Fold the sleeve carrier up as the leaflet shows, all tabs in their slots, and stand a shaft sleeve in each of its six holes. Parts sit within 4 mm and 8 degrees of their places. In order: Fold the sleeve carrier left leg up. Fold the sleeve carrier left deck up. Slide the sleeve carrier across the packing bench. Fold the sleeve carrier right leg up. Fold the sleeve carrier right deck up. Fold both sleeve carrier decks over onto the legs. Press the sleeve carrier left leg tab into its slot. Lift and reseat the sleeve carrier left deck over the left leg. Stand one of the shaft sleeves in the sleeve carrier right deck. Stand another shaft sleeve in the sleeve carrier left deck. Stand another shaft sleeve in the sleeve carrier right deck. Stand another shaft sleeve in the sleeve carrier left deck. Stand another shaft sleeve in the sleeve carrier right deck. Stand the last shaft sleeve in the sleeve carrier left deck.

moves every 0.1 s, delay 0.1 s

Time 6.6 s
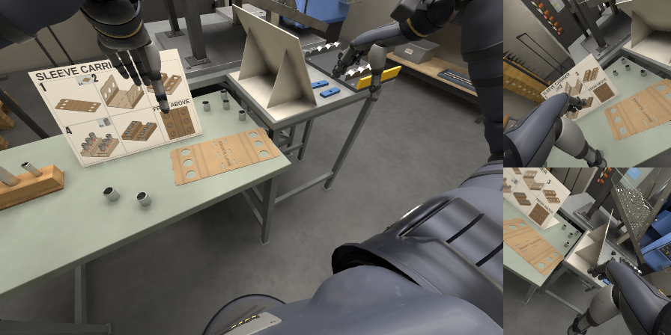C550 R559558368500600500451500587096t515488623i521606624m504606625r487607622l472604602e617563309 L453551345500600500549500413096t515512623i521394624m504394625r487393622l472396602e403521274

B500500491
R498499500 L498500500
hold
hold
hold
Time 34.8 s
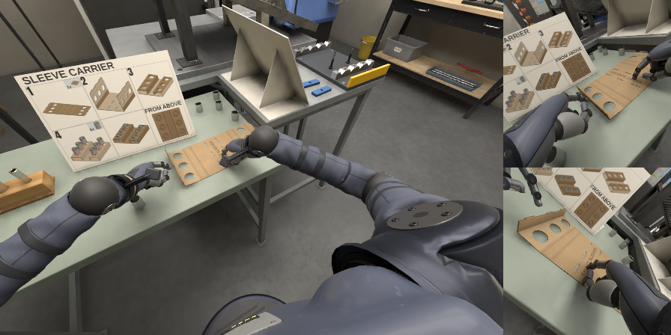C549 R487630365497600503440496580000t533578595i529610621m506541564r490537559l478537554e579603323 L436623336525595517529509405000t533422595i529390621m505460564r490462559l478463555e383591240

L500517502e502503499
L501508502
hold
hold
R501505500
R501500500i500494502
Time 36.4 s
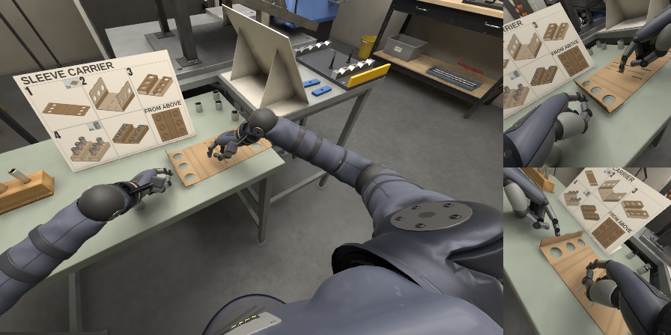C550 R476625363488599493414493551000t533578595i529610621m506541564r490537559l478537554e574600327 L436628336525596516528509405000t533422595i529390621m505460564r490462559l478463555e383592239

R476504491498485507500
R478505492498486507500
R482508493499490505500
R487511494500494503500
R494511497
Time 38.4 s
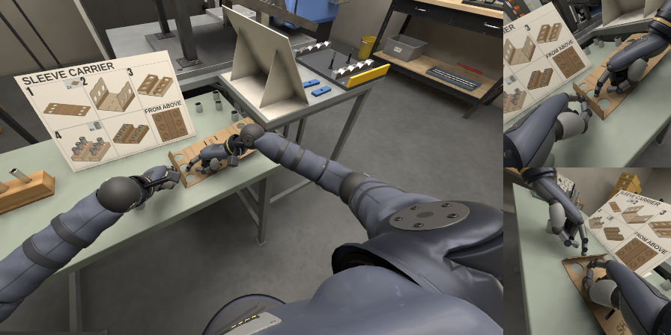C549 R462634359474596487406479529000t533578595i529613620m506541564r490537559l478537554e567606325 L440628339517598512529507405000t533422595i527391622m505460564r490462559l478463555e388593248

Ri496491504 L504506504497501504500
L503507503497501503500
Ri496490504 L503507503497501502500i504499500
L502507503
L501506502498501501500
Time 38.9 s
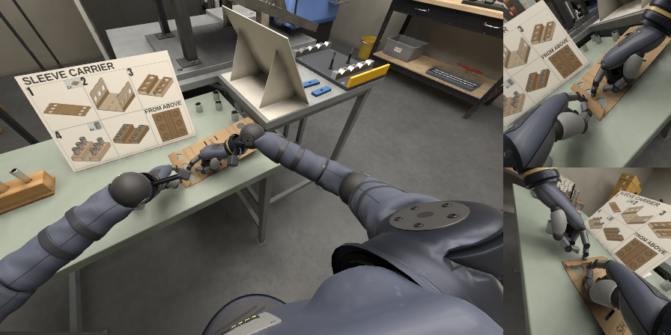C549 R462634359474596487407479529000t533578595i529612621m506541564r490537559l478537554e567606325 L442630340512599509528506404000t533422595i529389621m505460564r490462559l478463555e390593252

Ri496490504
Ri496489504
hold
R500511500 Li502502500
R501505499 Li501502501
R502498498
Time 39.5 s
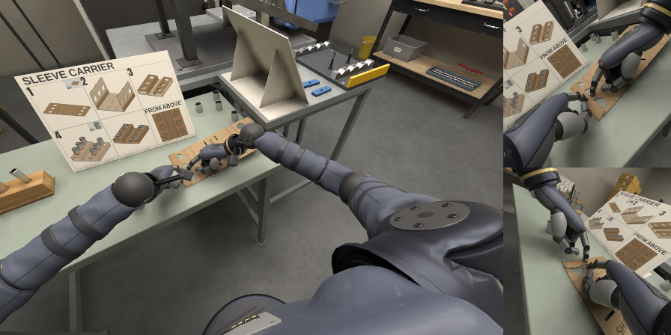C549 R462633358475596486406480529000t533578595i528611621m506541564r490537559l478537554e567606325 L442630340511599509528506404000t533422595i530389621m505460564r490462559l478463555e390593252

R502494499i498490503 Li501503501
R504491501
R509491506i500492502 Li500502500
R513494510i502503499
R513500510i503508497 Li500502501
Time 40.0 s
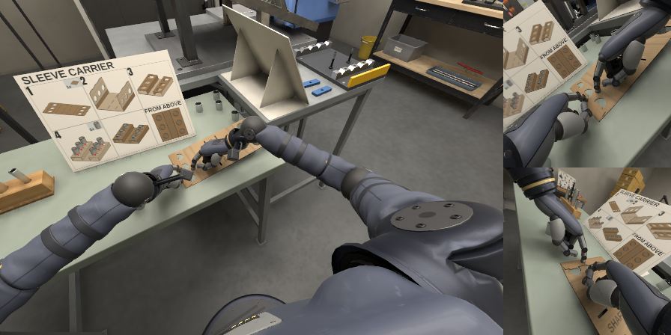C550 R466629359479597486406483529000t533578595i526600625m506541564r490537559l478537554e569603327 L442630340511599509528506404000t533422595i530390621m505460564r490462559l478463555e390593251

R511505508 L500503499i500503501
R506510504i501506498 L499501498499500498500
R502514501 L497498496500500497500i499503502
R500515499 L494497493501501497500i499504502
R500515499 L491497492
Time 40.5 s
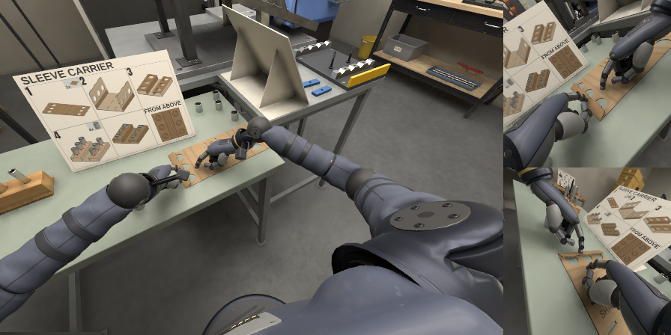C549 R469633362477596486406482529000t533578595i529611621m506541564r490537559l478537554e571604325 L441629339514598511528507404000t533422595i529390621m505460564r490462559l478463555e388593248

R499514499 L489501493500500498500
Ri499496502 L489505495500500497500
L492509498501500497500
L497510500502500496500i500498499
R500510499i497493503 L501509502503500495500i500497499
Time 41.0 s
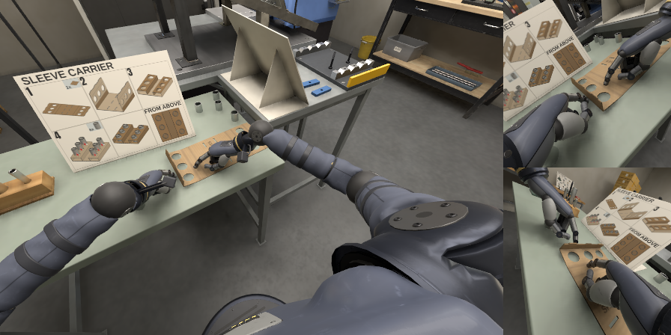C549 R469634362475596486406480529000t533578595i531616619m506541564r490537559l478537554e572604325 L437631336519597513528507404000t533422595i529393622m505460564r490462559l478463555e385594242

L503506504504500494500
Ri496492504 L504505504504500493500e500503494
Ri496491504 L503504504504500493500
Ri496490504 L503501504504500493500
Ri496488504 L504498504503500494500
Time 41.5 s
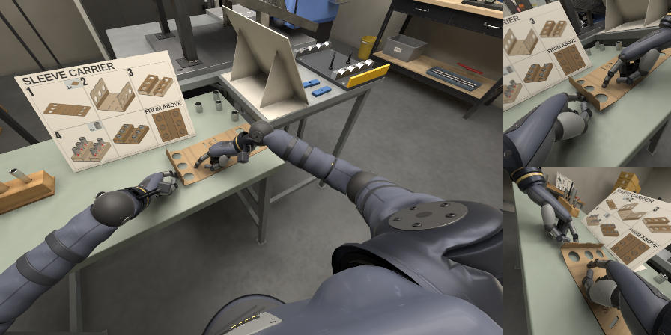C549 R469634362475596486406479529000t533578595i530615619m506541564r490537559l478537554e572605325 L440633338531593521530512405000t533422595i528391622m505460564r490462559l478463555e386596238

L505493504502501497500
Ri496488504 L506491505i502499499
L507489506
L508488506498500502500i503498499
L509488507498501503500i503499500
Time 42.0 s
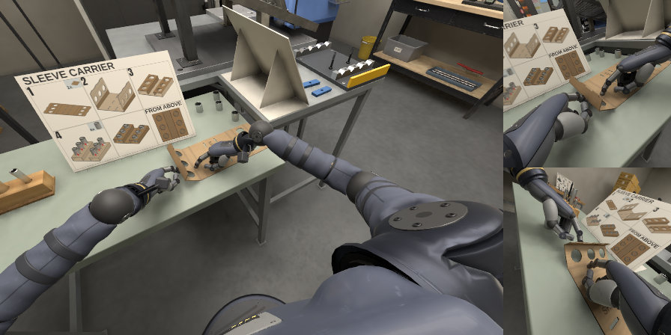C549 R469634362475596486407479529000t533578595i529614619m506541564r490537559l478537554e572605325 L442628340533592523530513405000t533422595i527391621m505460564r490462559l478463555e386596239

Ri496488505 L510488508498501504500i504499500
Ri496485506 L511490508497501504500i504499500
Ri496487505 L511492508497501504500
Ri496484505 L509495507498501503500
Ri496484505 L507497506499501503500i503499499
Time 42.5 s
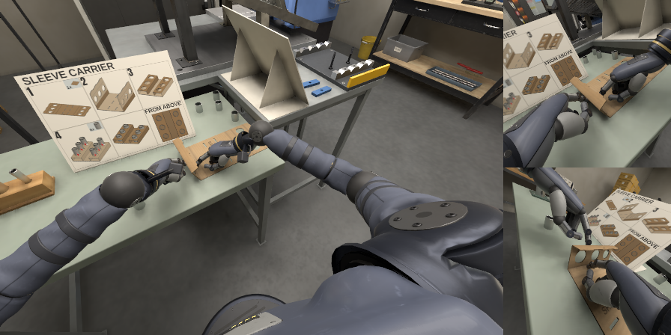C549 R468634362474596486407479529000t533578595i529613620m506541564r490537559l478537554e572605325 L447623343527595518529510405000t533422595i529390622m505460564r490462559l478463555e390594250

Ri496483505 L505499504
hold
Ri496483505 L501500502
Ri496482506
R502510500 L499500501
R501505501i496481506 L492502497501500498500
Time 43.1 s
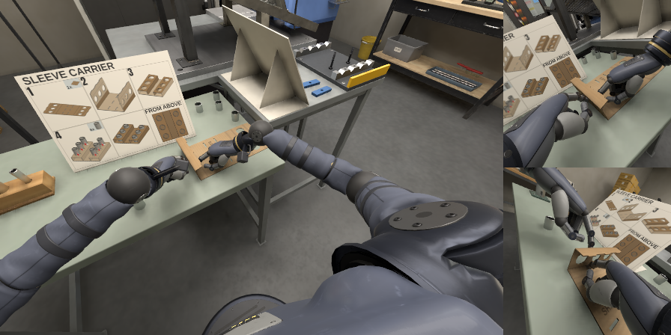C549 R468634362474596486407479529000t533578595i529612621m506541564r490537559l478537554e572604325 L448623344525595518529510405000t533422595i529390621m505460564r490462559l478463555e391594251

R501499501499499495500i496482505 L485505493502499497500i502500500
R501495501i496484504 L480508489502500496500e486500475
R503492500500500496500i497485503 L480511488502500496500e485499473
R506490500500505494500 L487512491503500496500i499500500
R510488501501511492500 L495512495502500497500i498501500
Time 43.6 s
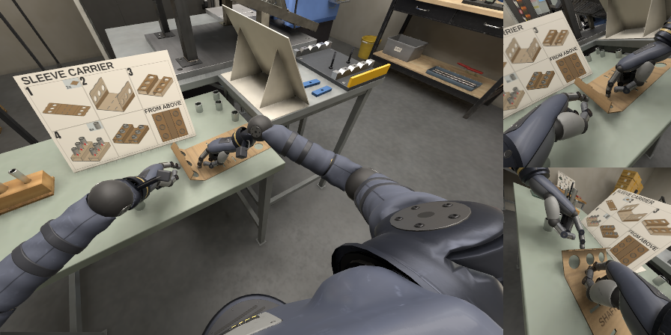C550 R469630362478597486406483529000t533578595i525594626m506541564r490537559l478537554e572602326 L440626338531593521531512406000t533422595i531390621m505460564r490462559l478463555e385594238

R515489503501514492500i502508499 L499509500501500498500
R520492506501515493500i503513497 L502506502
R521495508502515493500i503513497 L504503503
R521498508502514493500i502508497 L504502502
R518500506502514493500i501507498
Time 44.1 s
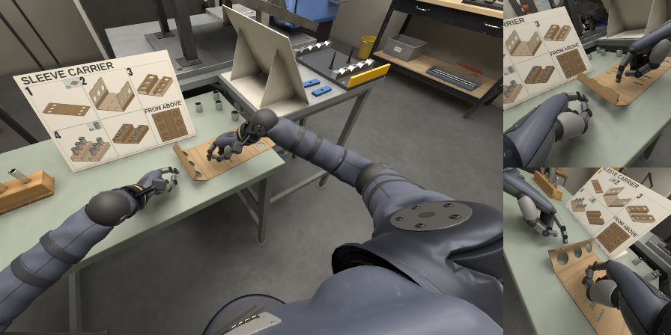C550 R479626365489599493416494553000t533578595i528605623m506541564r490537559l478537554e577599327 L441630339534591523531512406000t533422595i529391621m505460564r490462559l478463555e386596238

R514502505503514493500 L501501500
R507504501503512493500
R501506498503510494500
R499508498502506497500
R500511499501502499500
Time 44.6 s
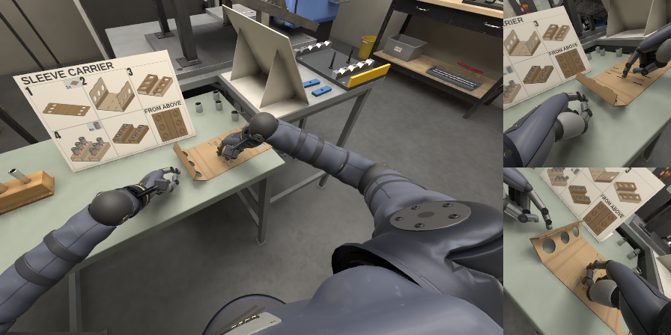C550 R484628367499600499430500571000t533578595i528610622m506541564r490537559l478537554e576600326 L441630339534591523531512406000t533422595i529391621m505460564r490462559l478463555e386596238

R500511499
R500511499i500499500
R500511500 L499501501
hold
Ri501497501
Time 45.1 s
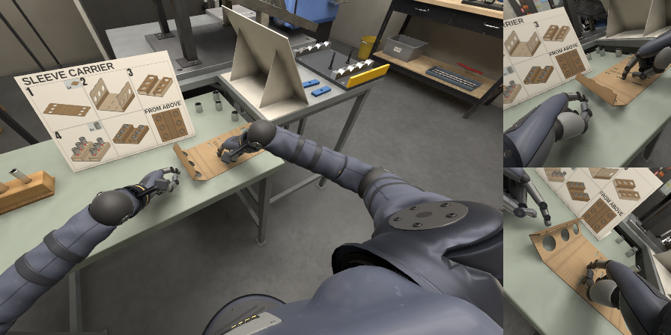C549 R484630367497600502430497572000t533578595i528612621m506541564r490537559l478537554e577601325 L441630339533591523531513406000t533422595i529391621m505460564r490462559l478463555e386597239

Ri501497501
Ri501497501 L501500502
R501510500494499501500 L511500502500499500500
R501512500491499506500i500496501 L521500502500498500500
R502512501489499508500 L523501506
